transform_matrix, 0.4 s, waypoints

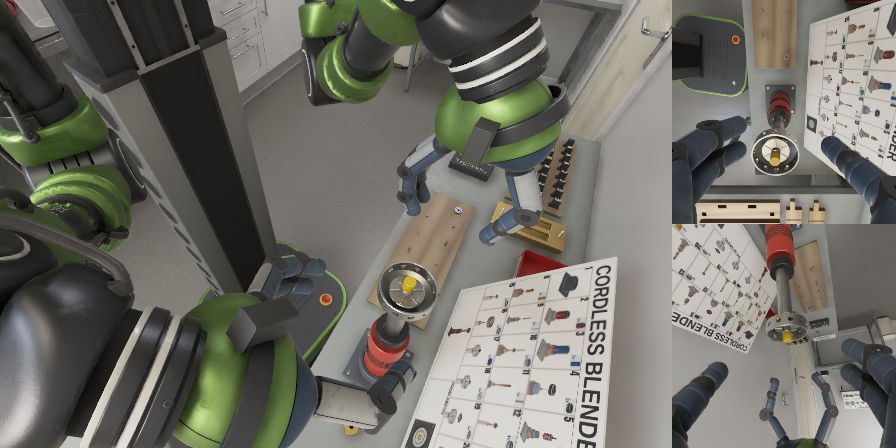R 463 -177 1164, 12 74 -66, -99 16 0, 95, tips 0 -56 145, 12 55 147, -12 55 147. L 478 -14 1162, 0 0 -100, 100 6 0, 62, tips 0 40 146, 12 -39 147, -12 -39 147. Base. Camera 521 -265 1434, -38 47 -79, 78 63 0
right matrix: -0.104 -0.987 0.119 0.463 -0.656 0.158 0.739 -0.177 -0.748 -0.001 -0.664 1.164; gripper: 0.095; thumb: 0.000 -0.056 0.145; index: 0.012 0.055 0.147; middle: -0.012 0.055 0.147
left matrix: -0.063 0.998 0.001 0.478 0.998 0.063 0.000 -0.014 0.000 0.001 -1.000 1.162; gripper: 0.062; thumb: 0.000 0.040 0.146; index: 0.012 -0.039 0.147; middle: -0.012 -0.039 0.147
base: 0.000 0.000 0.000

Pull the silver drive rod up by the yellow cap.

right matrix: -0.082 -0.984 0.160 0.458 -0.471 0.180 0.864 -0.178 -0.878 -0.004 -0.478 1.080; gripper: 0.082; thumb: 0.000 -0.053 0.146; index: 0.012 0.052 0.147; middle: -0.012 0.052 0.147
left matrix: -0.038 0.999 -0.003 0.478 0.999 0.038 0.002 -0.048 0.002 -0.002 -1.000 1.145; gripper: 0.032; thumb: 0.000 0.025 0.144; index: 0.012 -0.026 0.146; middle: -0.012 -0.026 0.146
